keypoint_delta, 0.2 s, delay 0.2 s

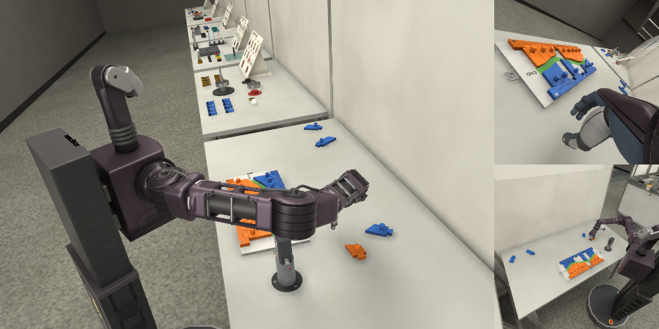R 148 709 906, 0 100 1, -37 -1 93, 30, tips 13 18 104, 20 60 106, 6 61 105, -8 34 56, -18 33 50. Base. Camera 773, -6 47 88, 99 13 0

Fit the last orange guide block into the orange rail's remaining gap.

R561515442493500493511500507t500500500i500501500m500501499r500500500l500500500 B500500500
